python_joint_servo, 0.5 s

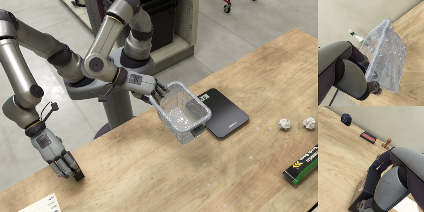R joints 5 24 97 20 14 -39, 596 -294 68, 18 19 -97, 96 17 21, 65, tips 16 8 137, 26 90 138, 5 90 138, -15 85 134. L joints -43 50 82 -65 95 109, 544 51 153, -1 40 -92, -63 -72 -31, 4, tips 17 -37 136, 23 -59 137, 5 -55 136, -14 -71 133. Camera 1146 -176 870, -61 24 -75, 42 91 -5
right.servo_j([0.091, 0.417, 1.686, 0.342, 0.251, -0.679])
right.gripper.move(0.065)
right.move_thumb(0.016, 0.008, 0.137)
right.move_index(0.026, 0.090, 0.138)
right.move_middle(0.005, 0.090, 0.138)
right.move_ring(-0.015, 0.085, 0.134)
left.servo_j([-0.759, 0.867, 1.430, -1.135, 1.658, 1.897])
left.gripper.move(0.004)
left.move_thumb(0.017, -0.037, 0.136)
left.move_index(0.023, -0.059, 0.137)
left.move_middle(0.005, -0.055, 0.136)
left.move_ring(-0.014, -0.071, 0.133)

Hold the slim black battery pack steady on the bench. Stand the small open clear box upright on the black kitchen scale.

right.servo_j([0.093, 0.418, 1.686, 0.366, 0.245, -0.704])
right.gripper.move(0.050)
right.move_thumb(0.019, 0.049, 0.129)
right.move_index(0.024, 0.067, 0.134)
right.move_middle(0.005, 0.077, 0.135)
right.move_ring(-0.015, 0.084, 0.134)
left.servo_j([-0.622, 0.585, 1.839, -1.293, 1.458, 1.934])
left.gripper.move(0.000)
left.move_thumb(0.020, -0.069, 0.121)
left.move_index(0.022, -0.043, 0.130)
left.move_middle(0.005, -0.049, 0.133)
left.move_ring(-0.014, -0.065, 0.132)
